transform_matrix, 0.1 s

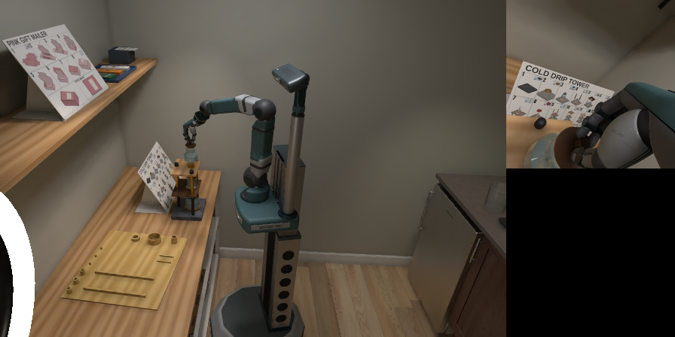R 346 -324 448, 0 -1 -100, 64 -77 1, 11, tips 15 31 124, 23 57 125, 6 57 126. Base. Camera 416 1514 1252, -20 -86 -47, -98 20 4
matrix: 0.766 0.643 0.000 0.346 0.643 -0.766 -0.011 -0.324 -0.007 0.009 -1.000 0.448; gripper: 0.011; thumb: 0.015 0.031 0.124; index: 0.023 0.057 0.125; middle: 0.006 0.057 0.126
base: 0.000 0.000 0.000

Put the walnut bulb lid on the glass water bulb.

matrix: 0.760 0.649 0.000 0.348 0.649 -0.760 -0.024 -0.327 -0.015 0.019 -1.000 0.444; gripper: 0.000; thumb: 0.016 0.039 0.122; index: 0.022 0.052 0.124; middle: 0.007 0.053 0.124
